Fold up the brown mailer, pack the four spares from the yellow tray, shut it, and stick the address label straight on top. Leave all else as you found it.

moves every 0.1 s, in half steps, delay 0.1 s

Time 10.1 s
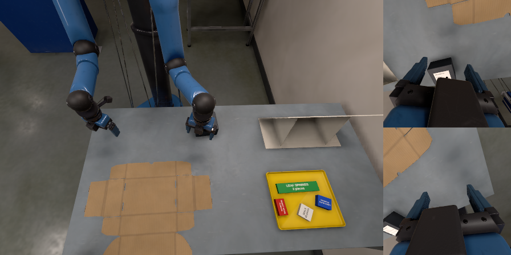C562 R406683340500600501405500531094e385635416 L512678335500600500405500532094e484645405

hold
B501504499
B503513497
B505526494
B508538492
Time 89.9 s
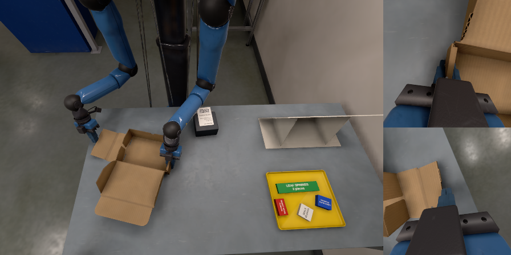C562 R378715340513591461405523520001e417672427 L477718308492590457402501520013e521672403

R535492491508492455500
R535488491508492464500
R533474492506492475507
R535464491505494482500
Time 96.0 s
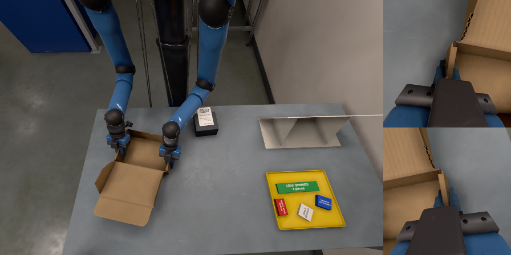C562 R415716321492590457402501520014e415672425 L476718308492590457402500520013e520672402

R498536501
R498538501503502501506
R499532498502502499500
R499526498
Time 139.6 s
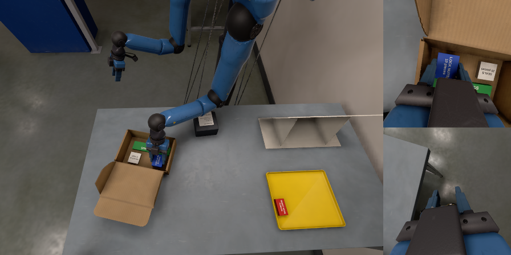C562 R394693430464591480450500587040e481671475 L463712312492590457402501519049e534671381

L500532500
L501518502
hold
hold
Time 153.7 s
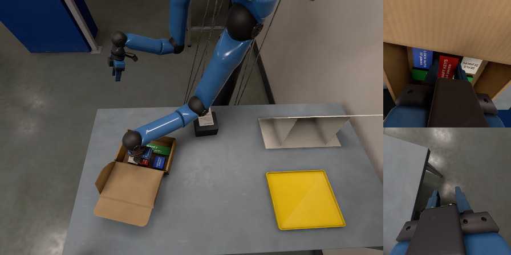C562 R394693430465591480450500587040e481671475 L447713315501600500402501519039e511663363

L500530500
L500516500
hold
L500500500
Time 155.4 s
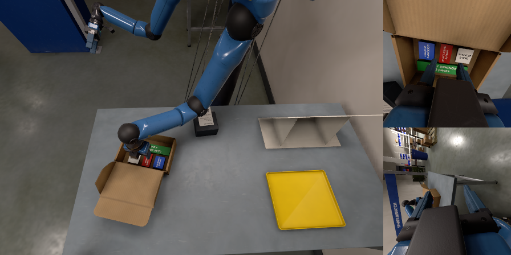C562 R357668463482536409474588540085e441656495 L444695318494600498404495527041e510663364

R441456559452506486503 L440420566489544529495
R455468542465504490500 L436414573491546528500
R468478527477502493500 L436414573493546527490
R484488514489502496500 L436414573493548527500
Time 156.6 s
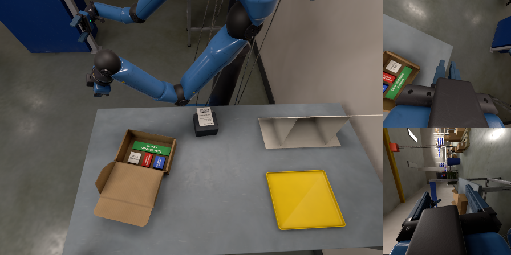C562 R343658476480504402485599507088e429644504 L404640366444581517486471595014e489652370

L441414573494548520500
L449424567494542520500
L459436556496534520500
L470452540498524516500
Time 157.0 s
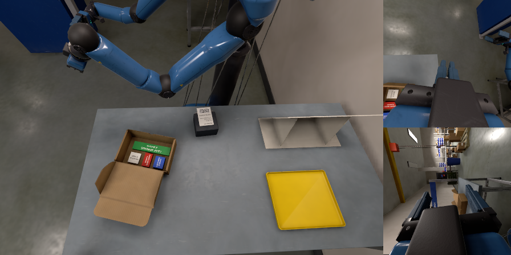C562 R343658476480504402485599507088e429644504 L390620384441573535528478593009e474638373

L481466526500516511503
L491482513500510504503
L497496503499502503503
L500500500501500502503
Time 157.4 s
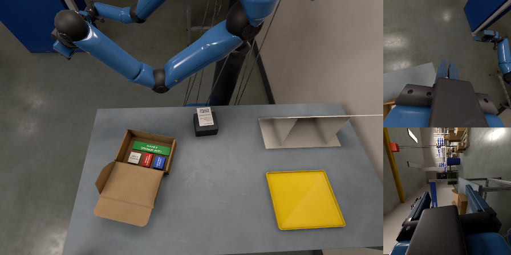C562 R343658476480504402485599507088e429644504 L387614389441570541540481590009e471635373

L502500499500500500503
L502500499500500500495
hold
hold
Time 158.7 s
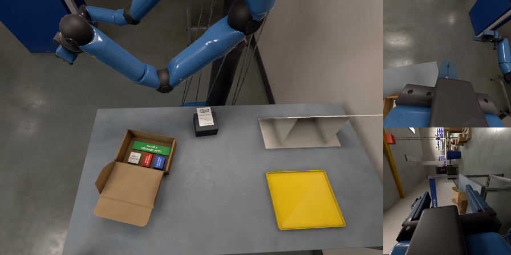C562 R337658461492504400484599505088e416644498 L390614379436569534529481594004e476635374

B499473553
B500470558
B500468562
B500466566
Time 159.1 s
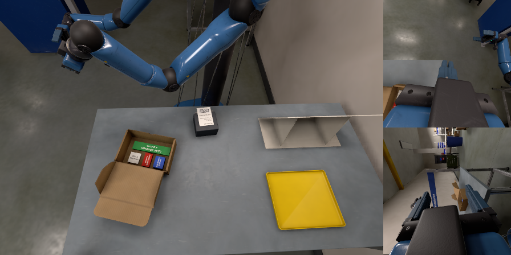C562 R331658441506504400483599503088e406644491 L396614368432569524515481597004e481635375

B501464571
B501462574
B500461577
B500460579
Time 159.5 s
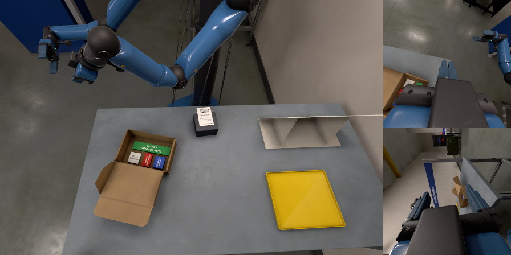C562 R327658407531504405483599499088e386644471 L408614352428569507491481598004e490635380

B501459580
B501458582
B501457583
L499500498 B501458582
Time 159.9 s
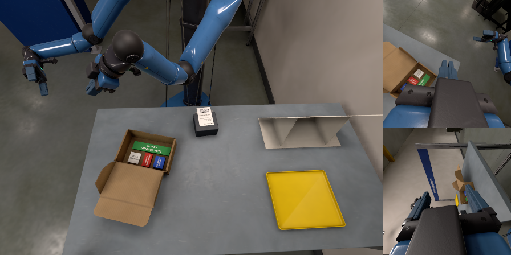C562 R331658376551504414484599495088e376644454 L422614340428569491470481593004e495635385

B501458582
B501459581
B500459579
B500461577
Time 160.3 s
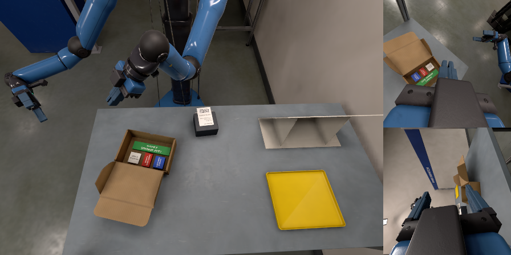C562 R346658339573504432486599491088e367644423 L443614330434569471444481581004e502635395

B500462576
B501463572
B500465568
B500467564
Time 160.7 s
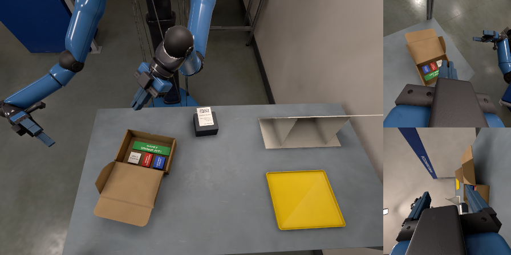C562 R366658313587504450488599488088e367644400 L463614327442569456427481566004e504635403

B500470559
B500472555
B500475550
B500477544
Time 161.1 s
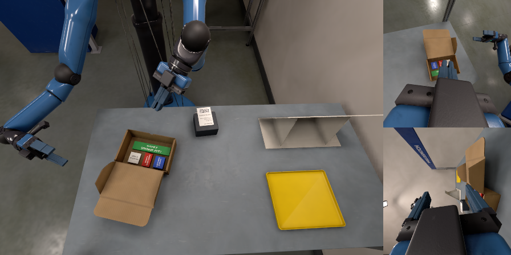C562 R385658296594504467491599486088e370644383 L478614327451569447417481552004e505635409

B499480538
B499484532
B500487526
B500490520
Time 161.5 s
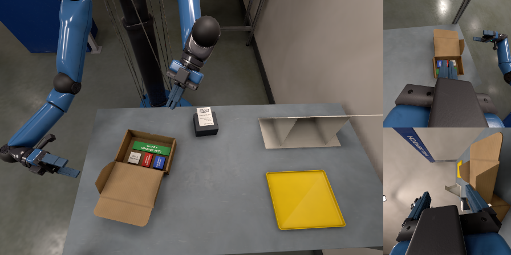C562 R397658288597504477492599485088e373644375 L486614328457569442412481543004e505635412

B499493513
B499497506
hold
hold
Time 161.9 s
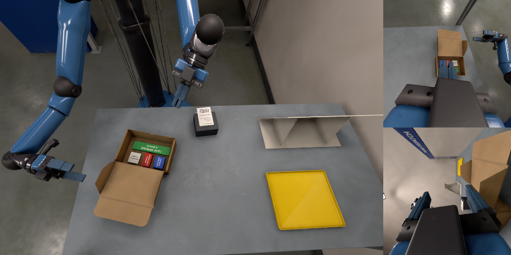C562 R403658285598504481493599485088e374644371 L490614329459569440410481539004e505635414

hold
hold
hold
hold
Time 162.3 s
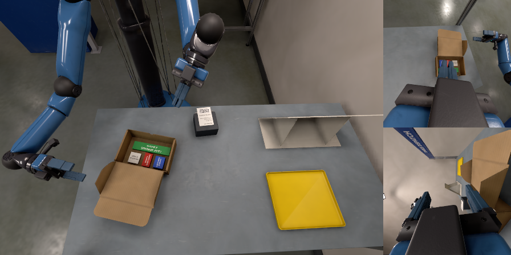C562 R403658285598504481493599485088e374644371 L490614329459569440410481539004e505635414

hold
hold
hold
R500504500 L500504500
R500516500e500516500 L500516500e500516500
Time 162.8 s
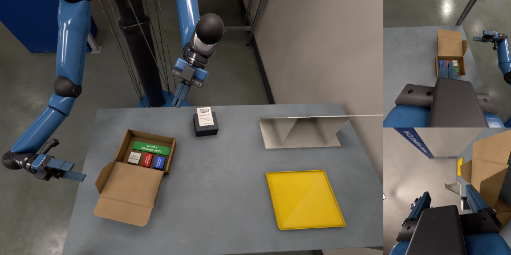C562 R403658285598504481493599485088e374644371 L490614329459569440410481539004e505635414

R500528500e501534502 L500530500e500530500
R500540500e500542500 L500540500e500540500
R500548500e499540498 L500548500e499546503
R500552500e499540498 L500552500e500548504
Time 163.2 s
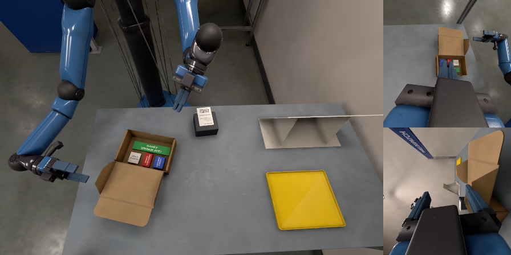C562 R403667285598504481493599485088e374652371 L490623329459569440410481539004e505644414

R500544500e500540500 L501544502e499544503
R500538500e500540500 L501538502e500540500
R501538502e500542500 L501536502e500538500
R500538500e500540500 L498536501e499538498
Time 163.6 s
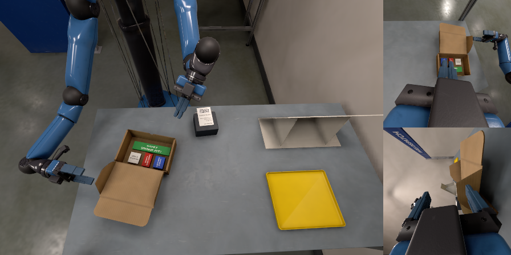C562 R403676285598504481493599485088e374659370 L490632329459569440410481539004e505651415

R500538500e500540500 L500538500e500540500
R500538500e500540500 L500540500e500540500
R500538500e500540500 L500540500e500540500
R498540501e500540500 L498540501e500540500
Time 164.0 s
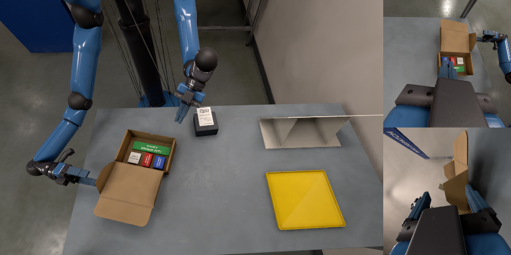C562 R403685285598504481493599485088e374668370 L490641329459569440410481539004e505660415

R499534503e501542502 L501534502e501538497
R501522502e502540504 L501522502e502528495
R500508500e501522502 L500508500
hold
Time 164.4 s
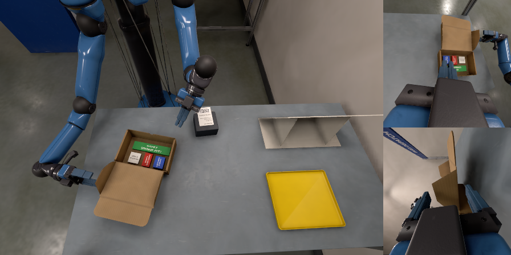C562 R403691285598504481493599485088e374677371 L490647329459569440410481539004e505668414

hold
hold
hold
R511516500503498501500 L509514505503498501500
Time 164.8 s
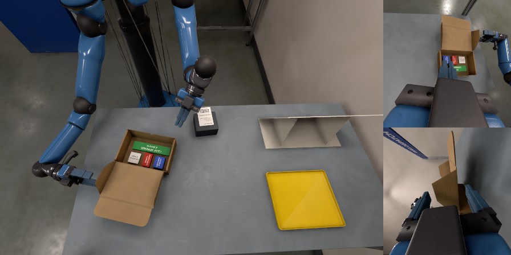C562 R403691285598504481493599485088e374677371 L490647329459569440410481539004e505668414

R523528498505498502500 L517528508505496502500
R526530499505498502500 L519530507506498504500
R522526499503498503500 L516524506503498503500
R511514500 L508514503
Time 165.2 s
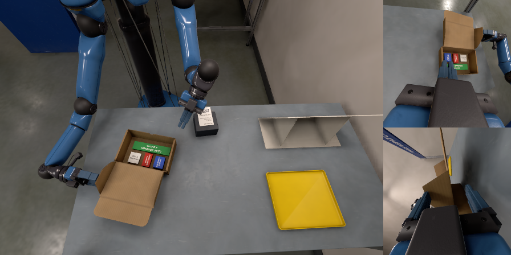C562 R408697285598506483492599488088e376677369 L493653331459570442410478537004e506671416

L501504502
hold
R500500500
R502500499
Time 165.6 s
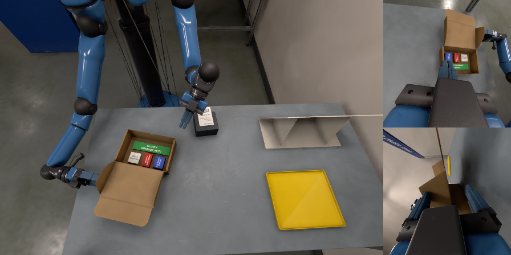C562 R408698285598506483491599488088e376677369 L493654331459570442410478536004e506672417

R506500495501502502500
R514498492501504502488 L500500500501500502500
R526500490
R537504490500500500462
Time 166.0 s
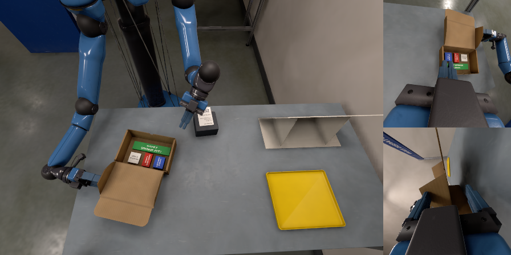C562 R411698283598507481490599489080e378677369 L493654331459570442410477536004e507672417

R536506493499500498500
R529504496500500496460
R519502498501500497471
R510498498500500500471
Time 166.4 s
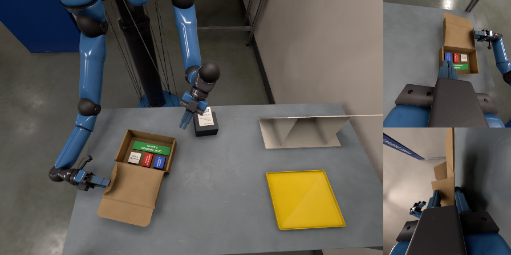C562 R417699282598505481492599489031e380677369 L493654331459570442410477536004e507672417

R504498500
R503498501
hold
hold
hold
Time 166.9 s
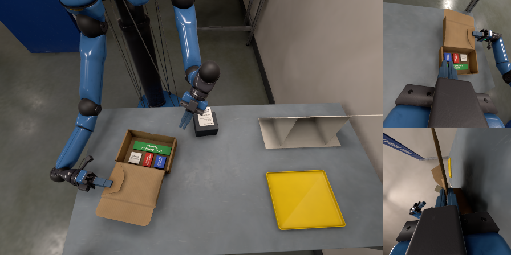C562 R418698282598505481492599488008e381677369 L493654331459570442410477536004e507672417

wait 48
R501498502498500501500
R502488504487500501500
R502476505476500504500
R504468509467500508500
R503466512462500508500
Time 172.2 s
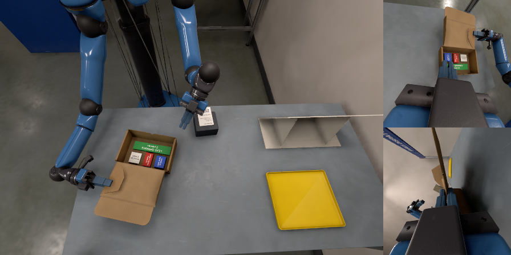C562 R418696283598505481491597479008e381679370 L493654331459570442410477536004e507672417

R504466518459500507500
R504464523456500509500
R505464526451500509500
R507464530448500510500
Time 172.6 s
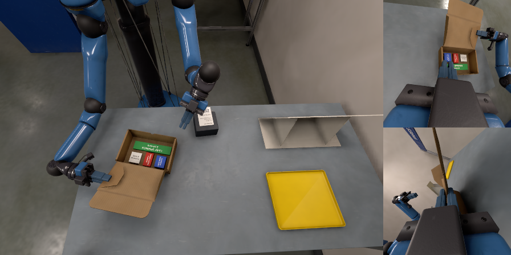C562 R419687287598505479484582445008e383686378 L493654331459570442410477536004e507672417

R507466536446500511500
R508470542443500510500
R510476546443498510500
R509480549441498511500
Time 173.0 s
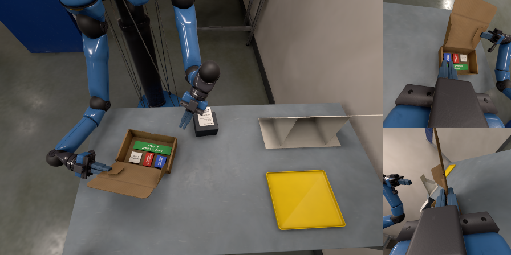C562 R420680295597503477478551417008e385692386 L493654331459570442410477536004e507672417

R510486551440500512500
R512494552440500514500
R512500552442500513500
R511508550444500512500
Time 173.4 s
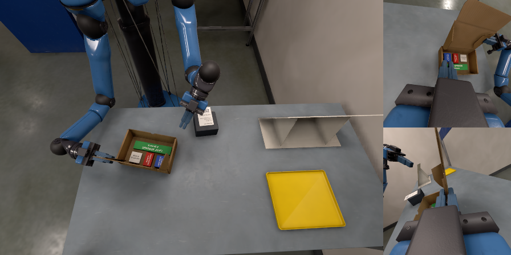C562 R423676306597501476476507403009e388697396 L493654331459570442410477536004e507672417

R510514546446500511500
R509518544448500510500
R509522540449500510500
R508524533452500511500
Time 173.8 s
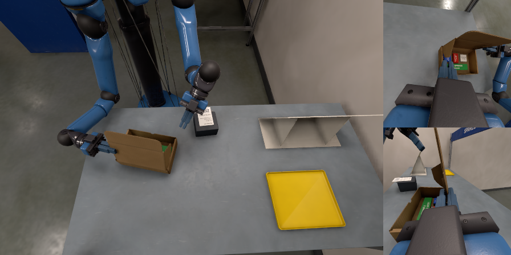C562 R424677316597499476477470407008e390700403 L493654331459570442410477536004e507672417

R507526530457500511500
R508528527460500509500
R506534524467500508495
R503524516469500505500
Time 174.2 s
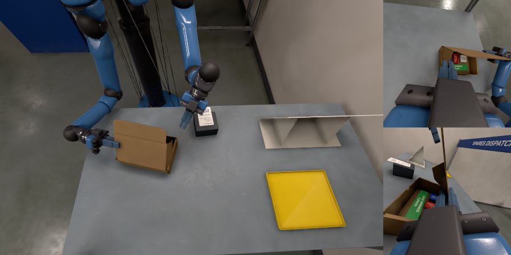C562 R426682324597498477481436425008e392703412 L493654331459570442410477536004e507672417

R501514508482500504500
R501506502
R499502498
hold
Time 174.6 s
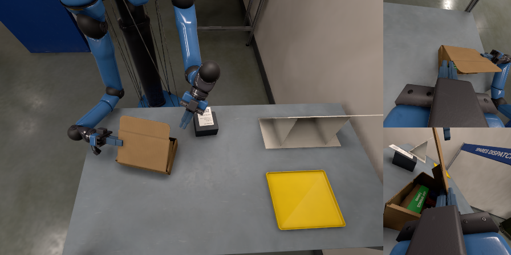C562 R427685326598498478483428433007e392703413 L493654331459570442410477536004e507672417

hold
hold
R498502496501502497500 L479502503
L456504504
L433506506
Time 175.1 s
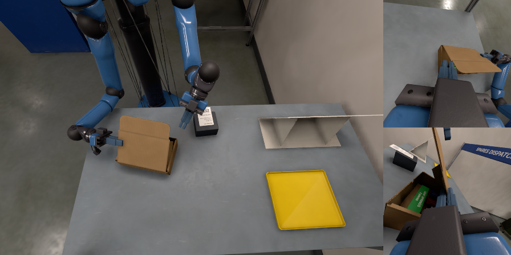C562 R427685326598498478483428433007e392703413 L490654331459570442410477536004e504673417

L414506508500502500500
L397510511502504499500
L388510513
L388510513500502500500
